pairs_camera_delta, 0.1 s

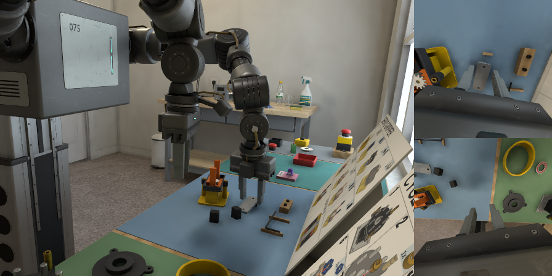R -52 64 607, -4 97 23, -19 21 -96, 30. L 121 160 814, 3 94 34, 84 16 -52, 40. Base. Camera 361, 4 -97 -23

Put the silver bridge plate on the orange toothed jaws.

R: position x=+0 y=+0 z=+0 rotation rx=-0.1 ry=+0.0 rz=-0.1 | L: position x=+0 y=+3 z=+2 rotation rx=+0.0 ry=+0.0 rz=+0.0 | base forward=+0 left=+0 turn_left=+0.0
